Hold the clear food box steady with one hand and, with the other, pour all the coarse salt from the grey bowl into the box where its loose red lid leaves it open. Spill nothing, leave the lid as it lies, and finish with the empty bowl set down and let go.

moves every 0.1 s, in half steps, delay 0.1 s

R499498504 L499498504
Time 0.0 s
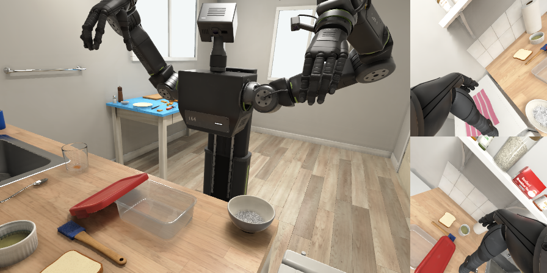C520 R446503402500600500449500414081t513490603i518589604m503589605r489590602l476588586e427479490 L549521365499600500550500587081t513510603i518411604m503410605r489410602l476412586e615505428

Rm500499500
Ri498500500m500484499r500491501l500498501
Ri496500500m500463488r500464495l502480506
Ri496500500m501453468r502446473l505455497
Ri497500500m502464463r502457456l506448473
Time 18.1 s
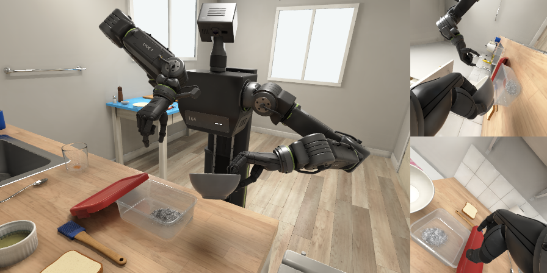C520 R468562403496600493450492414027t512512604i512567605m506537562r492534555l482532550e428489472 L519577378439573469579550464000t512471604i517458606m503460602r490461602l477454591e616575429

L607562533547492512500
L595574531547494512500t501465481r500503498l499504499e503536586
L575580525543494511500e498526568
L557578519537494511500e495520548
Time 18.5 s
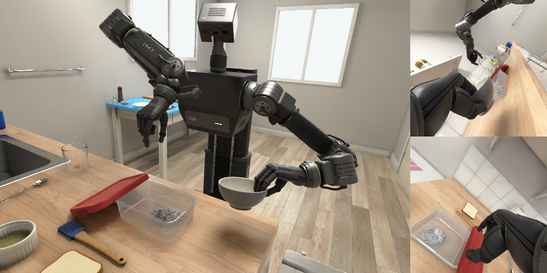C520 R469562403496600493450492414027t512512604i512567605m506537562r492534555l482532550e428489472 L536586383435574485576563483000t512471604i517458606m503460602r490461601l477454591e617584445

L536570512524496507500
L521560509
L510544507506500500500
L503532506
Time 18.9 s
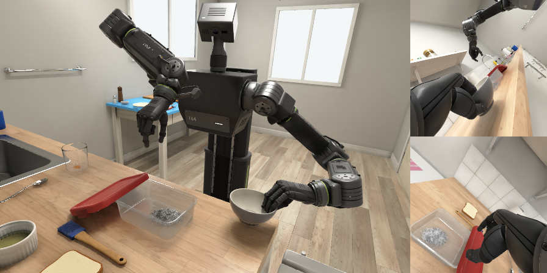C520 R468562403496600493450492414027t512512604i512567605m506537562r492534555l482532550e428489472 L544599386432573496573568496000t512471604i517458606m503460602r489461601l477455591e616587452

hold
L500508503
hold
hold
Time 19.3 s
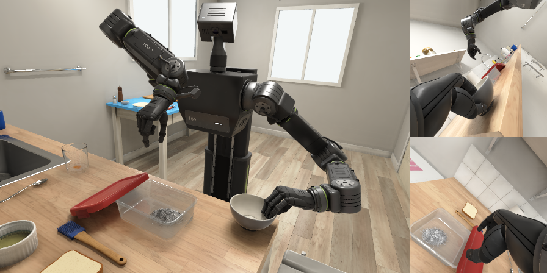C520 R468562403496600493450492414027t512512604i512567605m506537562r492534555l482532550e428489472 L544602386432573496573568496000t512471604i517458606m503460602r489461601l477455591e616588453

Lr501502500l499504499
hold
Lt500473487i499514494m500501499r501501500l500502500
Lt499490497i500505498m500501500r500500499l500501500
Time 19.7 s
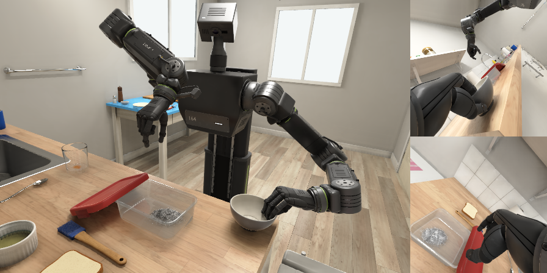C520 R468562403496600493450492414027t512512604i512567605m506537562r492534555l482532550e428489472 L544602386432573496573568496000t512471604i517458606m503460602r490462602l476456591e616588453

L501498504t499500500i499500500m500499500r500499499l500499500
L503498503t499500499i499498500m500498500r499498500l499498500
L504498504t499501499i500498500m500497500r499498500l498496500
Lt500501499i500498499m500497500r499497500
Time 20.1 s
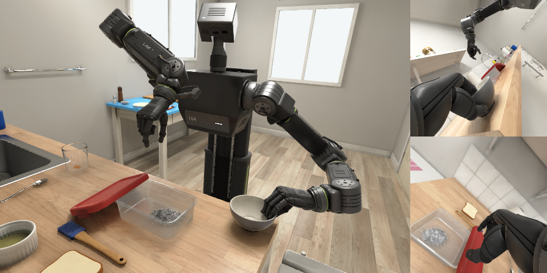C520 R468562403496600493450492414027t512512604i512567605m506537562r492534555l482532550e428489472 L544602386432573496573568496004t513475605i517456606m503459602r490460601l477454591e616588453

L503498503t500503500i500491501m499493501r500493500l500496499
L504498501t500508500i500481499m500486502r500486501l500490500
L504496501t500514500i500475497m500485503r500479501l500487501
L503488503t500516500i500476496m501483502r500477501l499482501
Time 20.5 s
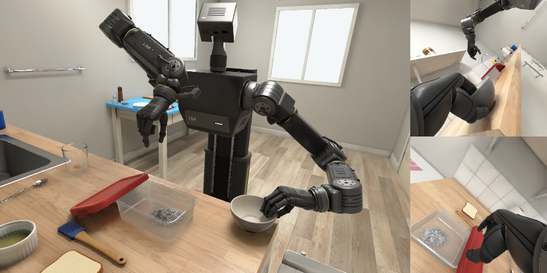C520 R468562403496600493450492414027t512512604i512567605m506537562r492534555l482532550e428489472 L545602386432573496573568496020t512480604i517447607m503449603r489450601l476446591e616588453

L503476503t500510500i500486499m500485501l500487500
L503456503t500503500i501496501l501493500
L509438503m500494500l501496500e515478493
L517418503e520472491
